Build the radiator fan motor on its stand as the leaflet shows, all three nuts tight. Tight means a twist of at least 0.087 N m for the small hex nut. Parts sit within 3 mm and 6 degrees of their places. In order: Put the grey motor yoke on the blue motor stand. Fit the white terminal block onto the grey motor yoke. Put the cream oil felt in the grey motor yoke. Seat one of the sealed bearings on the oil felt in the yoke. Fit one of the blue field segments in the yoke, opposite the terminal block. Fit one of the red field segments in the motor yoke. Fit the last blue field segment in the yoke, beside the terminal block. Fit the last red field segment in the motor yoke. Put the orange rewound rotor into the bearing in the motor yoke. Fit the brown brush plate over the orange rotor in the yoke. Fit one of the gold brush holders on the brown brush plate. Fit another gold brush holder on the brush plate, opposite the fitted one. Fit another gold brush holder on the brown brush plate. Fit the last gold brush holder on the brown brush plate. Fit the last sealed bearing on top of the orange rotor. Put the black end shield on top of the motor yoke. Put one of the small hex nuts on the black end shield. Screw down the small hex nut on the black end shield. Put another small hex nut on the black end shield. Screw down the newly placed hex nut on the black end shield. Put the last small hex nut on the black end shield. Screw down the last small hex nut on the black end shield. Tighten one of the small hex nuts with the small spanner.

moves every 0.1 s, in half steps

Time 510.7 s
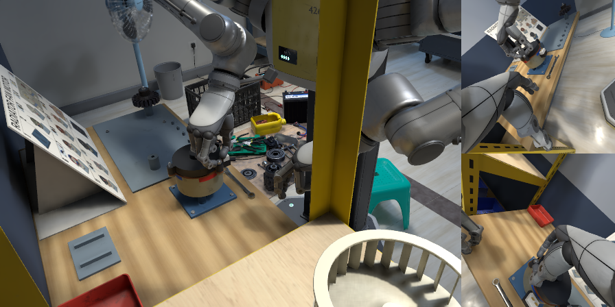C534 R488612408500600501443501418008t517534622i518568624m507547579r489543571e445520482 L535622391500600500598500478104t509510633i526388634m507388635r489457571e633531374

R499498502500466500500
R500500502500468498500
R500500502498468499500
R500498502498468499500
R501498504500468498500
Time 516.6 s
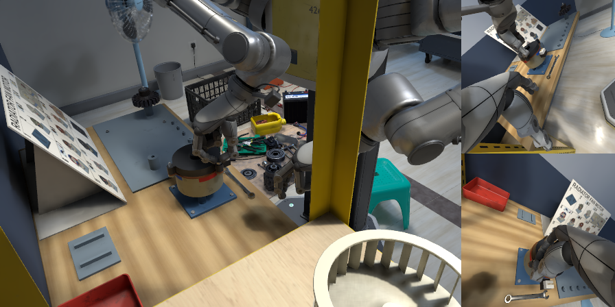C534 R488612409501600501400501494000t518541622i519561623m507548568r489546561e460524466 L535622391501600500598500478104t509510633i526388634m507388635r489457571e633531373

R499502502500532500500
R499500502500532500500
R500502502500530500500
R500502502500530500500
R499500502500530500500t500508497r499500499
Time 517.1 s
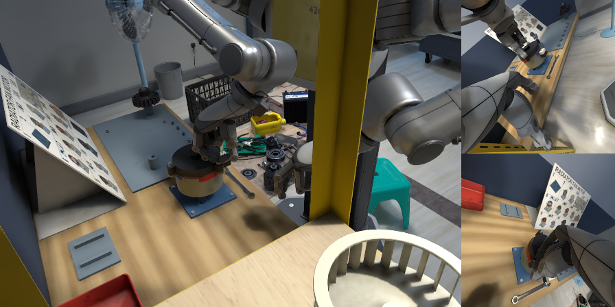C534 R488612409501600501403501523000t518541622i519561623m507549568r489546561e463528463 L535622391501600500598500478104t509510633i526388634m507388635r489457571e633530373

R499500502500528500500t500508497
R500502502500524500500t500508497
R499502502500514500500t500508497
Rt500508497
Rt500508497
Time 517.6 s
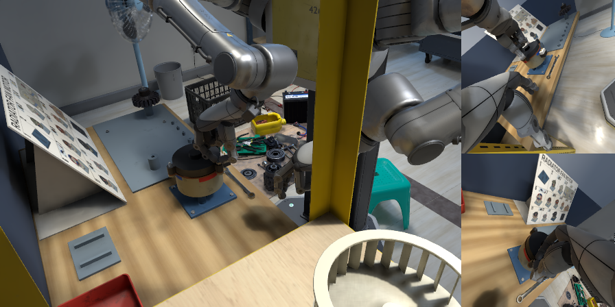C534 R488612409501600501408501539000t518541622i519561623m507549568r488546560e464530461 L535622391501600500598500478104t509510633i526388634m507388635r489457571e633530373

Rt500508497
R499498502t500508497
Rt500508497
Rt500508497
Rt500508497
R501498504t500508497
Rt500508497
Rt500508497
Rt500508497
Rt500507497i501494497
Rt500503499i500497499
Rt500499500i500501500
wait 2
Rt500498500i500502500m500500501r500500501
Rt499494500i499505500m500499505r500498505
Ri499505500m500500506r501499506
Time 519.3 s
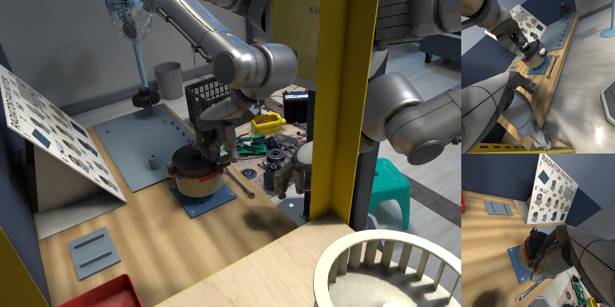C534 R488612409501600501408501539001t518539622i519563623m507548570r488546562e464530461 L535622391500600500598500478104t509510633i526388634m507388635r489457571e633531373

Rm499500506r501499506
Rm499500506r500499506
Rm500500502
R499500502500492500500m500500502r500499503
R497500503498482500500m500500502r500500502
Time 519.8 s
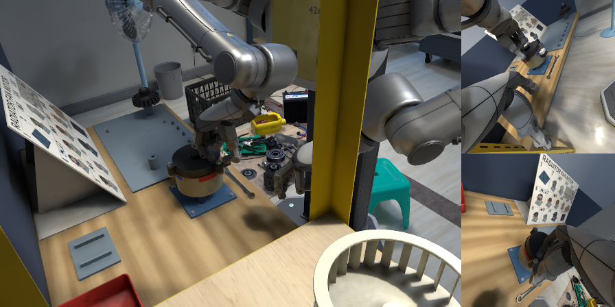C534 R488612409501600501407501537007t517535622i518567623m507548577r489544570e464530461 L535622391501600500598500478104t509510633i526388634m507388635r489457571e633531373

R499500504498474500500
R499498504500472500500m500500502
R501498504500470500500m500500502
R500498502500470500500
R499498502500470500500
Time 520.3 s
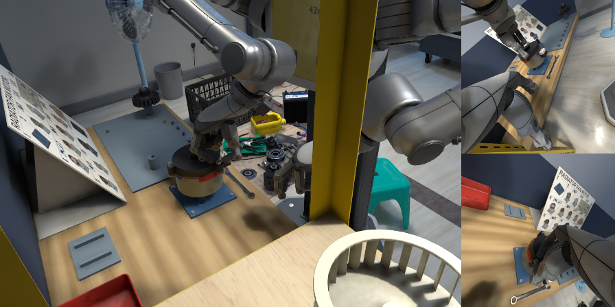C534 R488612409501600501401501511007t517535622i518567623m507547580r489544571e462527464 L535622391500600500598500478104t509510633i526388634m507388635r489457571e633531373

R499496504500468500500
R501498504500468500500
R500498502498468500500
R500498502498466500500
R499498504500466498500
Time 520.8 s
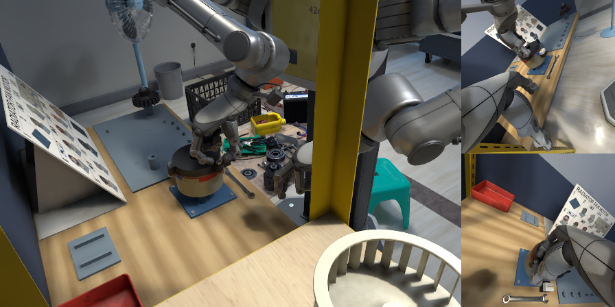C534 R488612409500600501402500480007t517534622i518567623m507547580r489544571e458523468 L535622391500600500598500478104t509510633i526388634m507388635r489457571e633531373

R499498502500468498500
R499498502500466500500
R499498504500466500500
R501498504498466500500
R499496502498466500500
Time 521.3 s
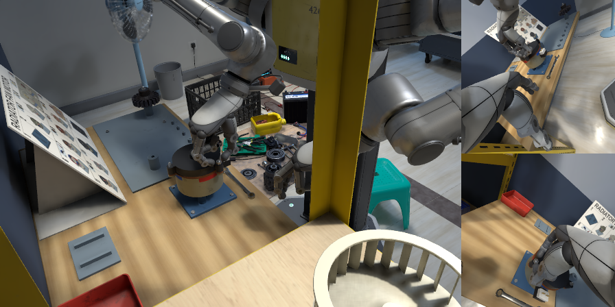C534 R488612409500600501414500449007t517534622i518567623m507547580r489544571e453522473 L535622391500600500598500478104t509510633i526388634m507388635r489457571e633531373

R499496502500464500500
R501498504500464498500
R501498504500466498500
R500498502500466500500
R500500502500466500500
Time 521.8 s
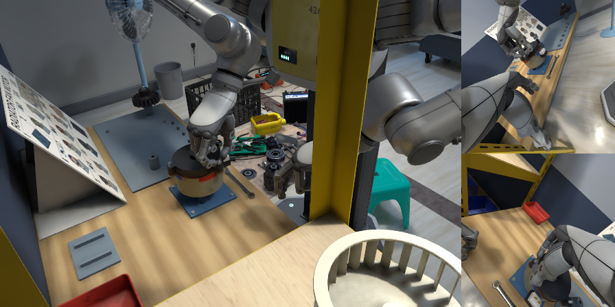C534 R488612409499600501436501424007t517534622i518567623m507547580r489544571e447521480 L535622391500600500598500478104t509510633i526388634m507388635r489457571e633531373

R500500502500466498500
R499498502498466499500
R499498502498466499500
R500500502500468500500
R500500502500468500500
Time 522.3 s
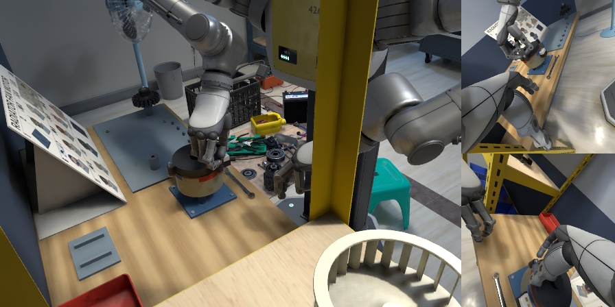C534 R489612408499600501463501407007t517534622i518567623m507547580r489544571e440523486 L535622391500600500598500478104t509510633i526388634m507388635r489457571e633531373

R500498502500468498500
R499498504500468498500
R497498505500470498500e484506520
R499498502500470498500
R502496501500472500500
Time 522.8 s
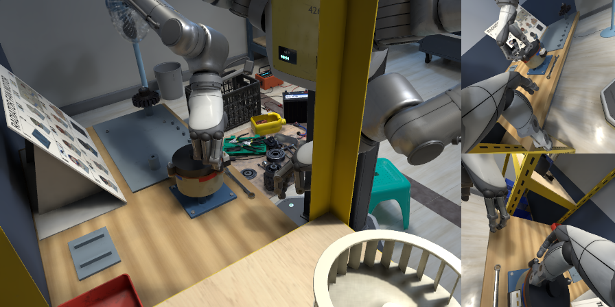C534 R489612408499600501493501400007t517534622i518567623m507547580r489544571e436525492 L535622391501600500598500478104t509510633i526388634m507388635r489457571e633531374

R502498501500472500500
R500498502500474498500
R499498502498482499500
hold
hold
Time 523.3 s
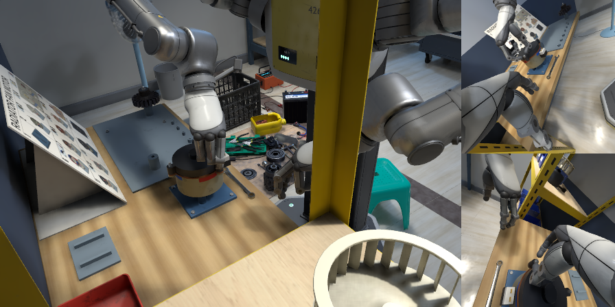C534 R489612408499600500512500401007t517534622i518567623m507547580r489544571e433527495 L535622391501600500598500478104t509510633i526388634m507388635r489457571e633531374

hold
hold
Rt500501500
Rt500504500i500497500
Rt501505500i501496500
Rt501505500
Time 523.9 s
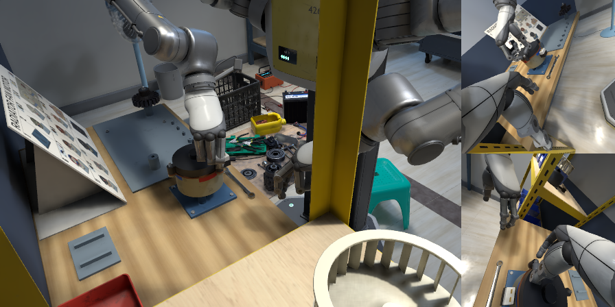C534 R489612408499600500512500401002t518538622i519565623m507547580r489544571e433527495 L535622391501600500598500478104t509510633i526388634m507388635r489457571e633531374

Rt501505500i501496500
Rt501505500i500496500
Rt500500499i500496501
Rt500499499i500495500
Rt500503499i500498499
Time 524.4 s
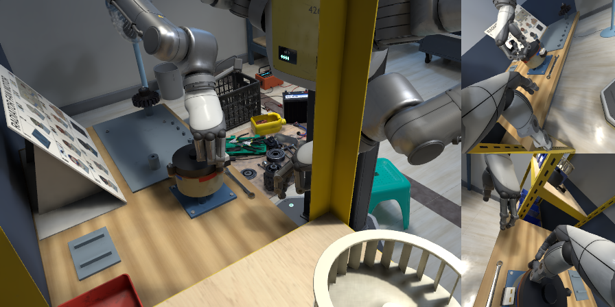C534 R489612408499600500512500401000t518540622i519560624m507547580r489544571e433527495 L535622391500600500598500478104t509510633i526388634m507388635r489457571e633531374

Rt501507499i501496497m500500498r500500498
Rm500500496r500500497
Rr500500497
Ri500496498m500500497r500500497
Rm500500497r500500497
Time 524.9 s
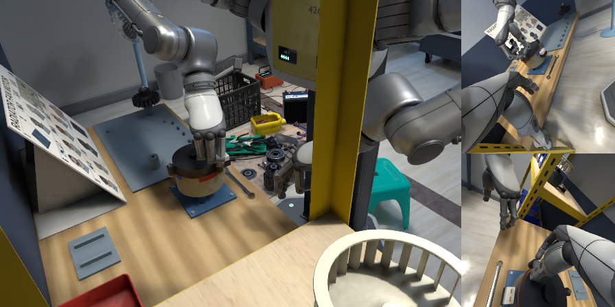C534 R489612408499600500512500401000t518541623i519561624m507547576r489544568e433527495 L535622391501600500598500478104t509510633i526388634m507388635r489457571e633531374

Rm500500497r500500497
hold
hold
R500502502500502500500
R500502502502514500500
R500500502502524500500
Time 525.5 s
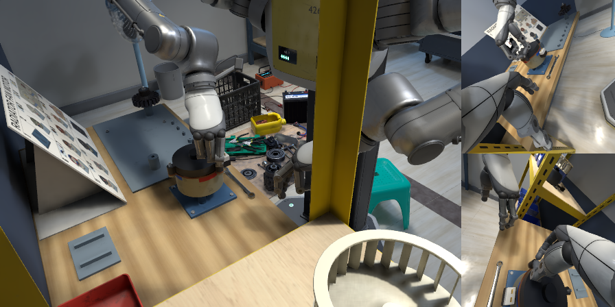C534 R489612408499600501507501400000t518541623i519561624m507547573r489544565e434527494 L535622391501600500598500478104t509510633i526388634m507388635r489457571e633531374

R500500502500528500500
R500502502498528500500
R500500502498530500500
R500500502500532500500r500501499
R500500502500532502500
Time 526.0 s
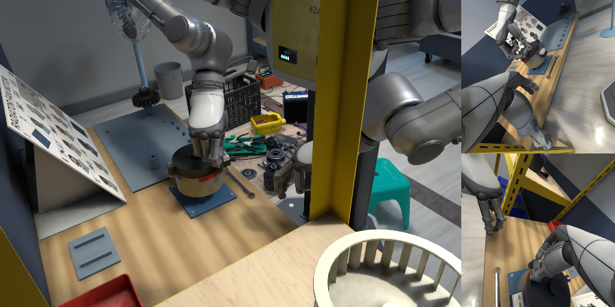C534 R489612408500600501480501402000t518541623i519561624m507547573r489544565e437524490 L535622391501600500598500478104t509510633i526388634m507388635r489457571e633531374

R499500504500532502500
R499502504500532500500
R499500502500534500500t500506497m500500499
R499500502500534500500t500507497i501495498m500500498r500501499
R501502504500534502500t500508496m500501497r500501498
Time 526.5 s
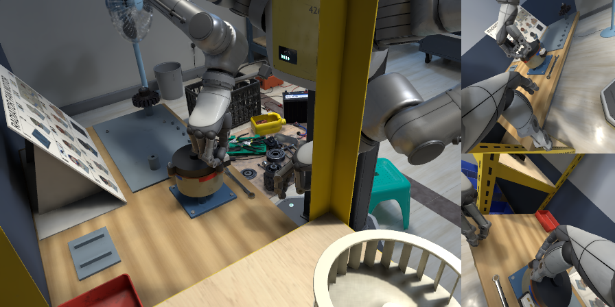C534 R488612408501600501451501413000t518541622i519561624m507547572r489545564e442522484 L536622391501600500598500478104t509510633i526388634m507388635r489457571e633531373

R501500504500534502500t500509496i501494497r500501498
R501500504500536500500t500509496m500501497r500501498
R499502504500536500500t500509496r500501498
R499500504500536500500t500509496
R499500504500534502500t500509497
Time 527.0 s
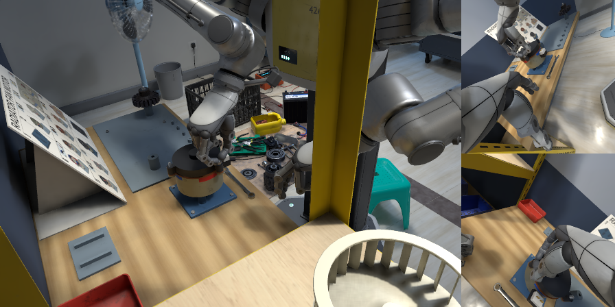C534 R488612409501600501425501434000t518542622i519561623m507549568r489547561e449522477 L536622391501600500598500478104t509510633i526388634m507388635r489457571e633531373

R500502502500534502500
R500502502500536500500
R500500502500536500500
R499500502500534500500
R499502502500534500500
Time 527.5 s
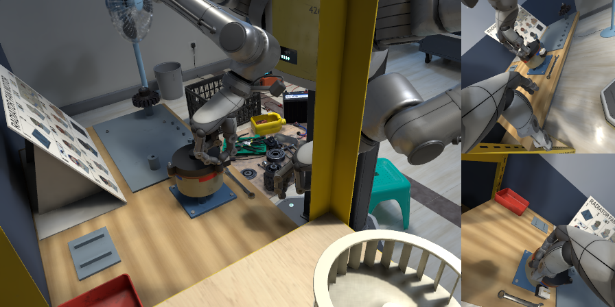C534 R488612409501600501407501463000t518542622i519561623m507549568r489547561e455523471 L536622391501600500598500478104t509510633i526388634m507388635r489457571e633531373

R499502502500534500500
R500500502500534500500
R500500502500534500500
R500502502500532500500
R499502502500532500500
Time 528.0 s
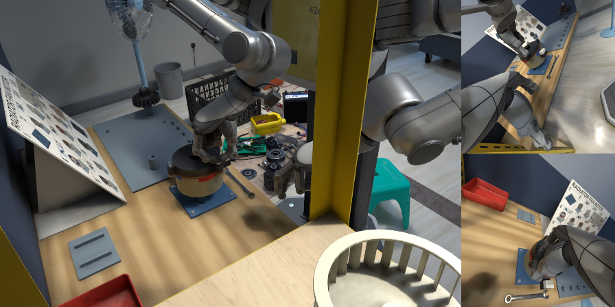C534 R488612409501600501400501494000t518542622i519560623m507549568r489547561e459525466 L535622391501600500598500478104t509510633i526388634m507388635r489457571e633531373

R499500502500532500500
R499500502500532500500
R499502502500530500500
R501502504500528500500
R501500504500528500500
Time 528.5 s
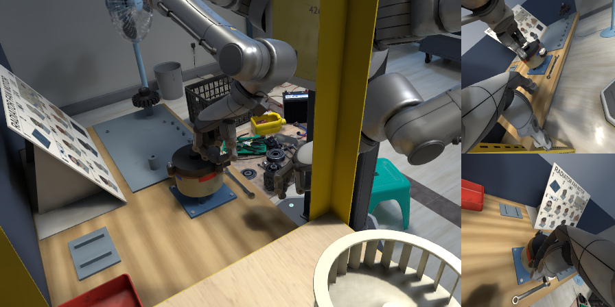C534 R488612409501600500403501524000t518542622i519560623m507549568r489547561e462529463 L536622391501600500598500478104t509510633i526388634m507388635r489457571e633531373

R501500504500528500500
R501502504500524500500
hold
R499502504500504500500
hold
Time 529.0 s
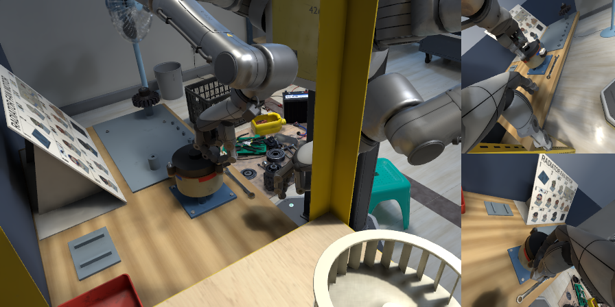C534 R488612409500600500408500540000t518542622i519560623m507549568r489547561e464531461 L536622391500600500598500478104t509510633i526388634m507388635r489457571e633531373

hold
R499498502
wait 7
Rt501507497
Rt500503499i500498499
Rt500499500i500501500
hold
Rt500499500i500502500
Rt500499500
Rt500497500i500503500
Rt499492500i499506500m500499502r500499502
Rt499494500i499505500m500499506r500498505
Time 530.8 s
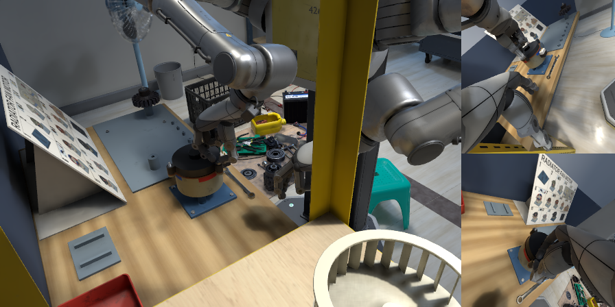C534 R488612409501600501408500540003t518538622i519564623m507548569r489547561e464531461 L535622391501600500598500478104t509510633i526388634m507388635r489457571e633531373

Rm500498508r500499506
R501498504m500499508r500499506
R501500504500490500500m500500506r500499505e504490501
R501500504500478500500m500500502r500498504e509474504
R501500504500474500500m500501502e506474507
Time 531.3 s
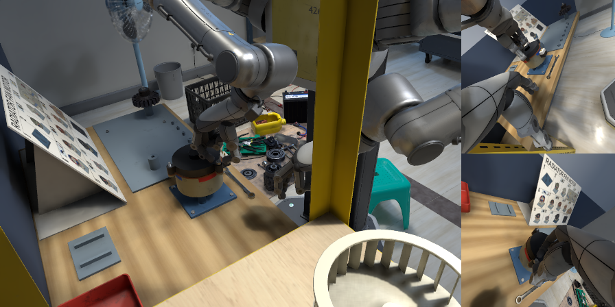C534 R488612409501600501405500532007t517534622i518568623m507547579r489544570e465528462 L535622391501600500598500478104t509510633i526388634m507388635r489457571e633531373

R499498504498472500500
R499498504500470500500r500500501
R499498502500470498500
R499498502500470498500
R499498502500470500500
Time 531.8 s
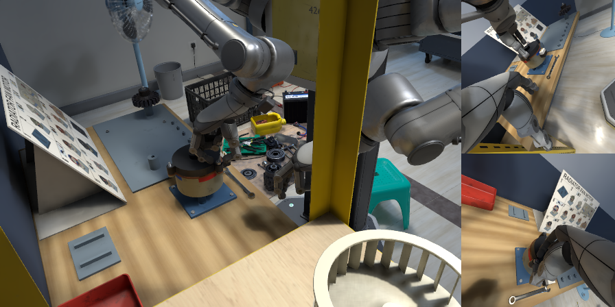C534 R488612409501600501400501504008t517534622i518568623m507547580r489543571e462524465 L535622391501600500598500478104t509510633i526388634m507388635r489457571e633531373

R500498502498468500500
R501496504498468500500
R499496504500466500500e479500516
R499498504500466500500e475506517
R499498502500466500500
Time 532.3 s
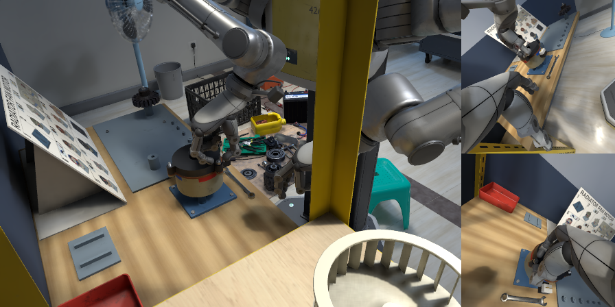C534 R488612409500600501404500473008t517534622i518568623m507547580r489543571e458522469 L536622391500600500598500478104t509510633i526388634m507388635r489457571e633531374

R500498502500466500500
R499498502500466500500
R499498504498466499500
R499498504498466499500
R500500502500466500500
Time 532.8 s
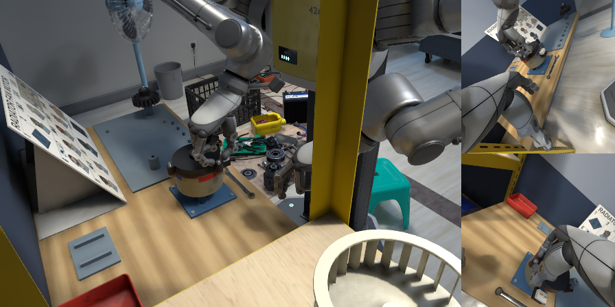C534 R488612409500600501418500443008t517534622i518568623m507547580r489543571e452521475 L535622391500600500598500478104t509510633i526388634m507388635r489457571e633531374

R500498502500466500500
R500498502500464498500
R500498502500464498500
R499498502498466500500
R499500504498466500500
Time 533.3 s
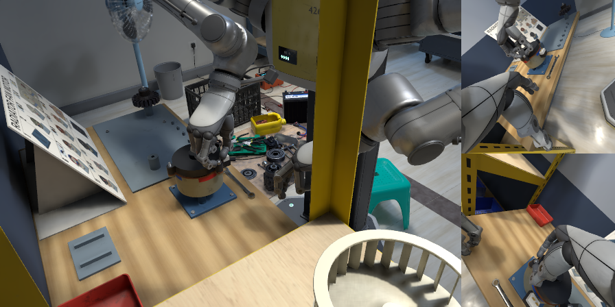C534 R488612408499600501441500419008t517534622i518568623m507547580r489543571e445521481 L535622391500600500598500478104t509510633i526388634m507388635r489457571e633531374

R499500502500466498500
R500498502500468498500
R500498502500468498500
R500498502500468500500
R499498502500468500500
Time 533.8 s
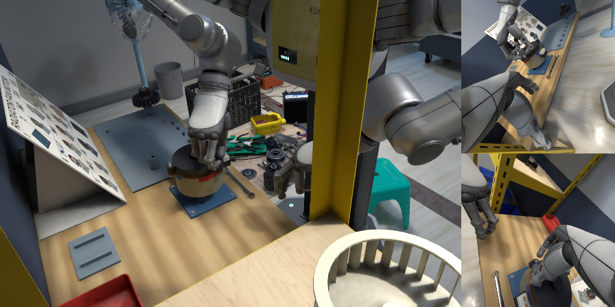C534 R488612408499600501470501405008t517534622i518568623m507547580r489543571e440523488 L535622391500600500598500478104t509510633i526388634m507388635r489457571e633531374

R499500502500468498500
R499500502500470498500
R500498502500470498500e485508516
R500498502498472499500
R500498502498472499500
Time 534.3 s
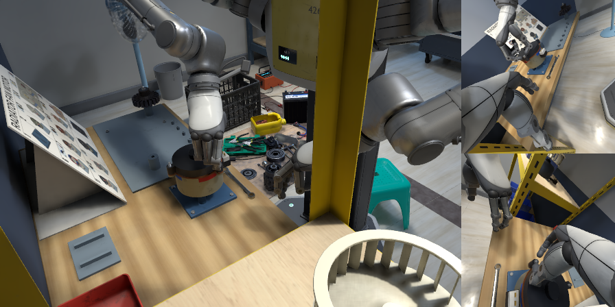C534 R489612408499600500499500400008t517534622i518568623m507547580r489543571e435525493 L535622391500600500598500478104t509510633i526388634m507388635r489457571e633531374

R501498504500474500500
R499498504500484500500
hold
R500498502
hold
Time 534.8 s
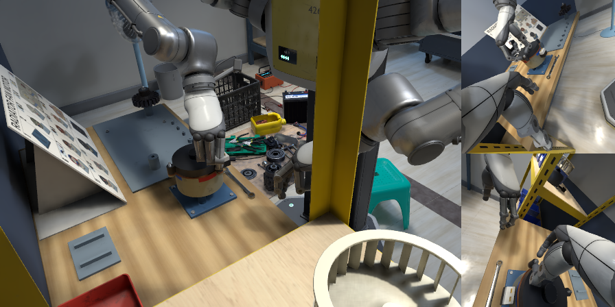C534 R489612408499600500511500401008t517534622i518568623m507547580r489543571e433527495 L535622391501600500598500478104t509510633i526388634m507388635r489457571e633531374

Rt500501500
Rt501505500i501496501
hold
Rt501505500i501495500
Rt501505500i500494500
Rt501505500i500494500
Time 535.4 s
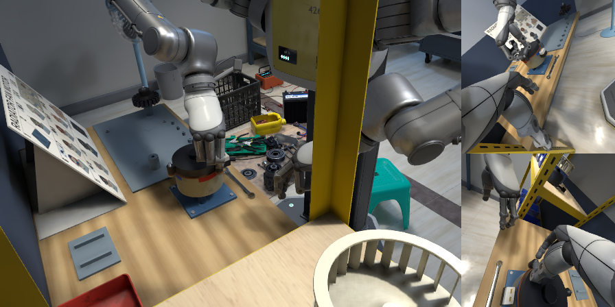C534 R489612408499600500511500401000t518540623i519562624m507547580r489543571e433527495 L535622391501600500598500478104t509510633i526388634m507388635r489457571e633531374

Rt500501500i500495500
Rt500503499i500497498
Rt501506497i501495496m500500498r500500497
Ri501496497m500500496
R501500504t501507498i501495498r500500497
Rt501507498m500500497r500500497
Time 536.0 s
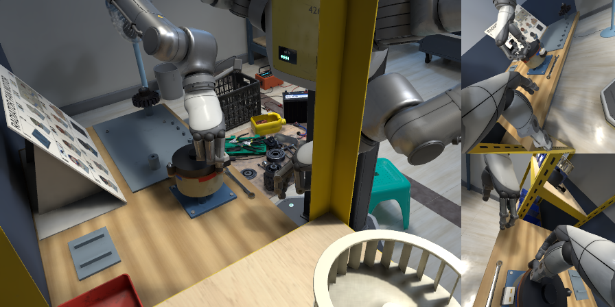C534 R489612408499600500511500401000t518541622i519560624m507548577r489543569e433527495 L535622391501600500598500478104t509510633i526388634m507388635r489457571e633531374

Ri501494498m500500497r500500497
Rt501508497i501493497m500500497r500500497
Ri501492496m500500497r500501497
Rt501509497m500500497r500501497
R501500504500508500500
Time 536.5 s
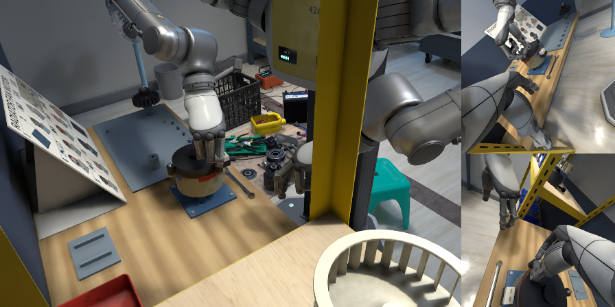C534 R489612408499600500511500401000t518541623i519560624m507548572r489544564e433527495 L535622391501600500598500478104t509510633i526388634m507388635r489457571e633531374

R501500504500520500500t501509497m500500497r500501498
R501502504502526500500
R501500504500528500500t501509497m500501497r500501498
R501500504500530500500
R501500504500530500500
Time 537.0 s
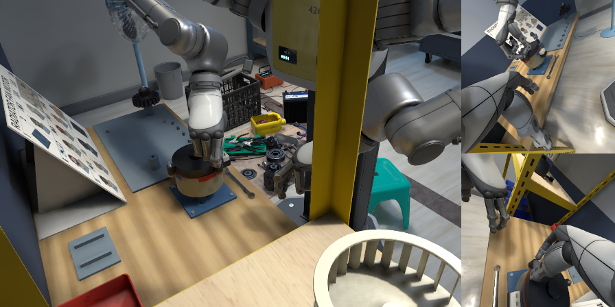C534 R488612408500600501488501401000t518541623i519560624m507549568r489545561e436524491 L535622391501600500598500478104t509510633i526388634m507388635r489457571e633531374

R501500504500532500500t501509497i502491496r500501499
R501502504500532500500t501509497
R501500504500532502500t501509497
R501500504500534502500t500509497
R501500504500534500500t500509496
